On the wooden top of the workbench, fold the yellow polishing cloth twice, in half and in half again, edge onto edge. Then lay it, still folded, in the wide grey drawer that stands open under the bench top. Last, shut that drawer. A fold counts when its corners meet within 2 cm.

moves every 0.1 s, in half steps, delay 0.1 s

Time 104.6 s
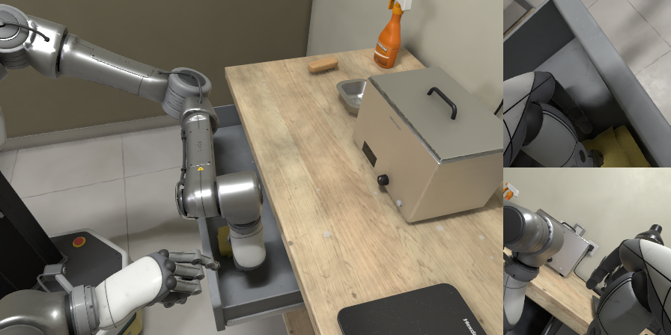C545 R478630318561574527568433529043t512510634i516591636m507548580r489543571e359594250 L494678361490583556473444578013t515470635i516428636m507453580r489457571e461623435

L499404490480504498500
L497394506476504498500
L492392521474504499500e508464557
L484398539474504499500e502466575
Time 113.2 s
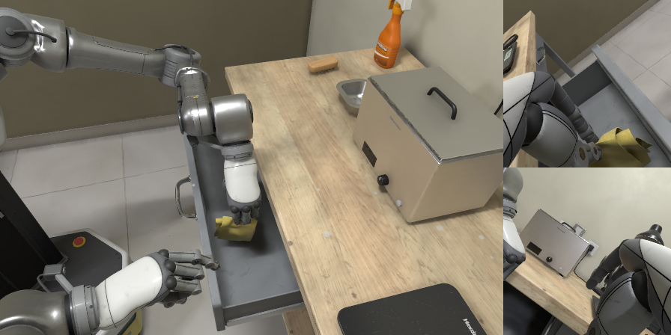C545 R478630318561574527568433529043t512510634i516591636m507548580r489543571e359594250 L494659368500600500477500597000t516464634i519450634m507451568r489453560e452626471

Lt505459480
Lt505459480
Lt505459480
Lt505459480
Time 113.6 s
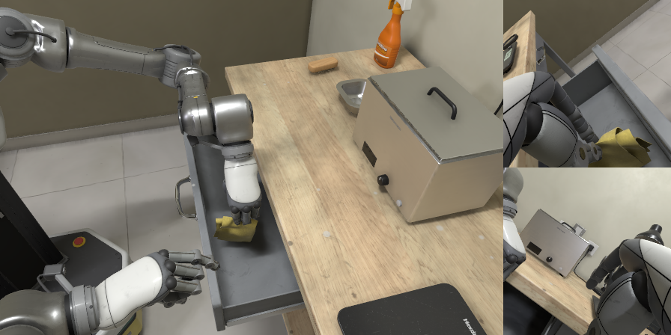C545 R478630318561574527568433529043t512510634i516591636m507548580r489543571e359594250 L494659368500600500477500597000t516464634i519450634m507451568r489453560e452626470

Lt505459480
Lt505459480
L498500502496500500500t505459480
L495504508484500496500t505459480
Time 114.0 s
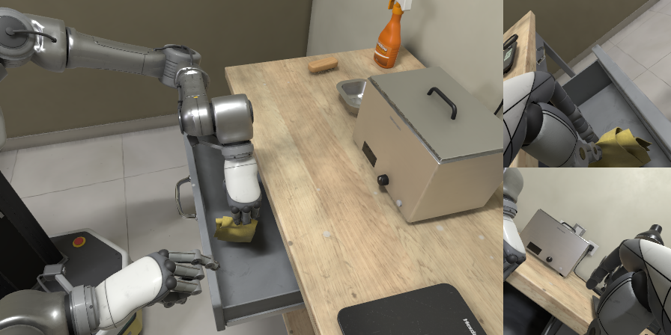C545 R478630318561574527568433529043t512510634i516591636m507548580r489543571e359594250 L494659368500600500477500597000t516464634i519450634m507451568r489453560e452626470

L494508516473500493500t505459480
L494510521467500493500t505459480
L491512525465500492500t505459480
L490518537467500493500t505459480
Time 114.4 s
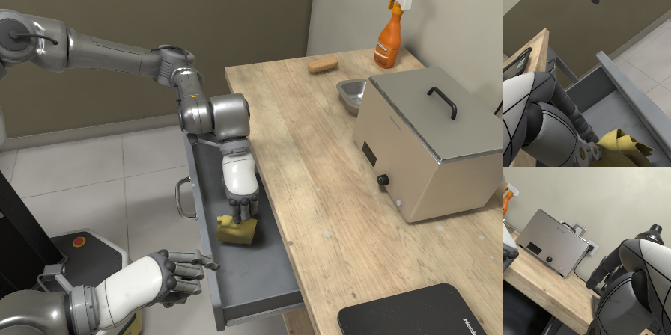C545 R478630318561574527568433529043t512510634i516591636m507548580r489543571e359594250 L493661370504598482478518596000t516464634i519450634m507451568r489453560e445631479

L487522547469500493500t505459480
L484526559473498493500t505459480
L483528565478498496500t505459480
L483528565t505459480
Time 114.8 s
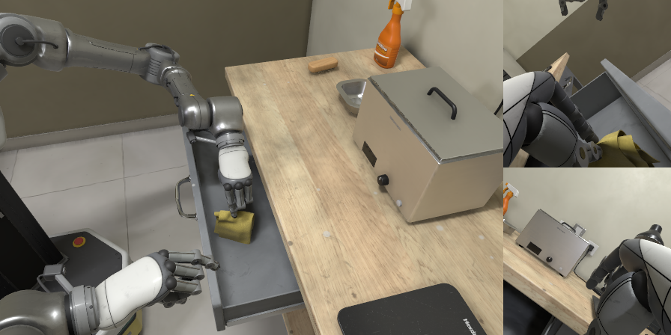C545 R478630318561574527568433529043t512510634i516591636m507548580r489543571e359594250 L491665379509591461479540589000t516464634i519449634m507451568r489453560e431636492

L484528561500500500500t505459480
L484530559506502501500t505460480
L486530557512502503500t505460480
L486532555518500504500t505460480
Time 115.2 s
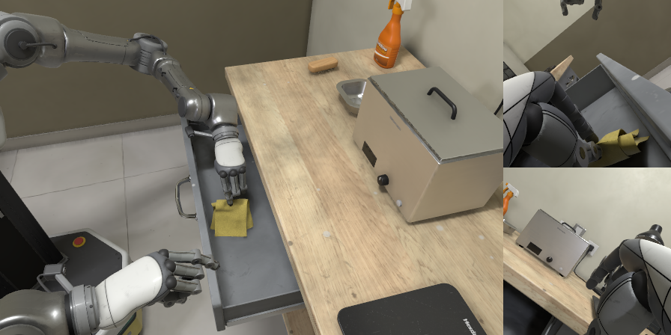C545 R478630318561574527568433529043t512510634i516591636m507548580r489543571e359594250 L488672393510590458479543588000t516463634i519449634m507451568r489453560e422633503

L487532549522500504500t505460480
L488530541521500506500t505460480
L491522529520500504500t505460480
L492512515512500503500t505460480
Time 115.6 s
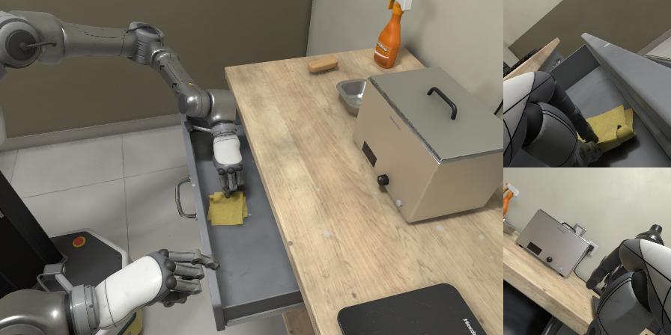C545 R478630318561574527568433529043t512510634i516591636m507548580r489543571e359594250 L485680404507595471478530593000t516463634i519449634m507451568r489453560e420628507

Lt505460480
L498498500502500500500t505460480
Lt505460480
Lt505460480
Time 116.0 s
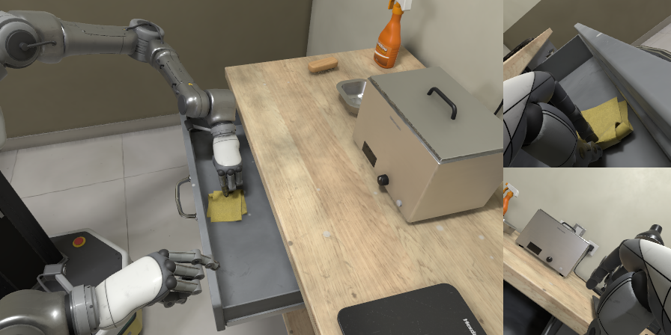C545 R478630318561574527568433529043t512510634i516591636m507548580r489543571e359594250 L485682407505597476478525594000t516463634i519449634m507451568r489453560e421626508

Lt505460480
Lt505460480
Lt505460480
L498496498t505460480
Lt505460480
Lt505460480
Lt505460480
Lt505460480
Lt504466485i506530482m500501501r500501501
Lt501486495i502506495m500501505r500502505
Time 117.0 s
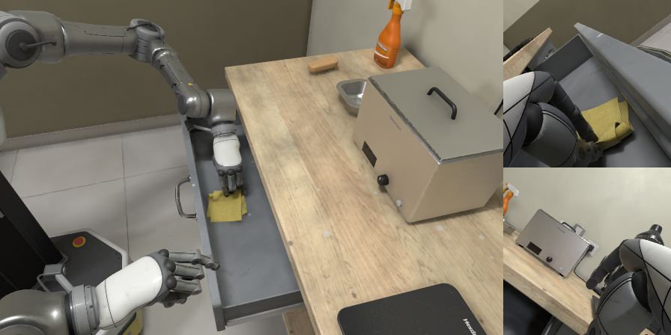C545 R478630318561574527568433529043t512510634i516591636m507548580r489543571e359594250 L485681406505597476478524594000t516463634i519449634m507451568r489453560e421626508

Lt499505500i498480502m500502510r500502508
Lt498511501i497477501m500500508r500500507
Lt497514501i496478500m500500506r500501506
Lt498508500i498491499
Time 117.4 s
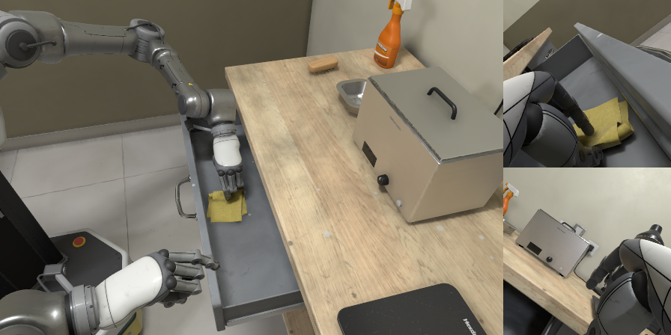C545 R478630318561574527568433529043t512510634i516591636m507548580r489543571e359594250 L485681406505597476478524594013t515470634i517429636m507452577r489455568e421626508

Lt500502500i500498500
Li500502501m500500501
hold
Lm500500501
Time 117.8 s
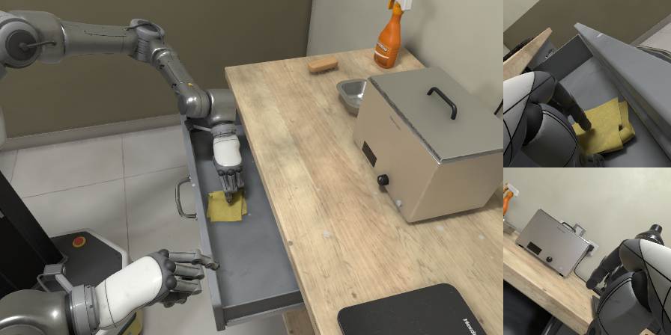C545 R478630318561574527568433529043t512510634i516591636m507548580r489543571e359594250 L485681406505597476478524594019t515474634i516424636m507453580r489456571e421626508

L495488510
L492472523
L491448527506500501500
L492424519514500501500
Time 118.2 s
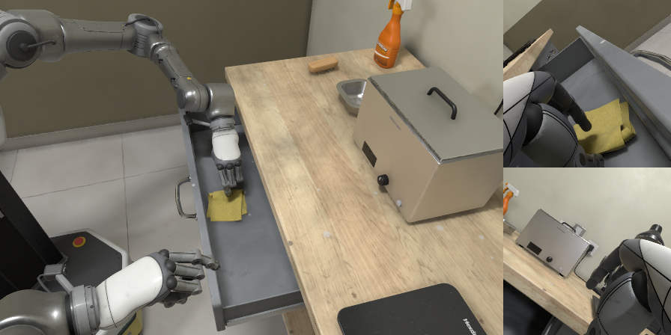C545 R478630318561574527568433529043t512510634i516591636m507548580r489543571e359594250 L484677410505597477478524595019t515474634i516425636m507453580r489456571e420623510

L496408504520500504500
L499398490522500504500
L500396478523500506500
L496400465525500507500
